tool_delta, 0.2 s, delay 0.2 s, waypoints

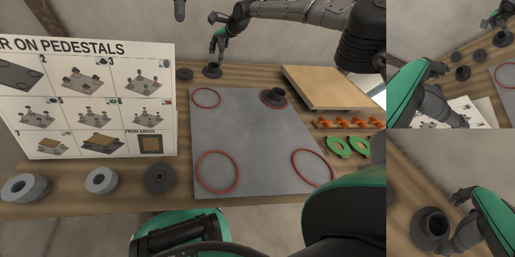R 132 309 625, 0 100 0, -26 0 97, 84, tips 15 -2 124, 24 97 125, 7 97 126, -10 40 66, -21 39 60. L -30 61 298, 0 100 0, 26 0 -96, 96, tips 15 12 123, 21 -106 124, 4 -106 125, -13 -107 122, -28 -104 102. Base. Head -16 41. Camera 378, 6 83 55, 100 -7 0

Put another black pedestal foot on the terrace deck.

R500500528500500501501t500499500i500500500m500500500r500500499l500500499 L500500500
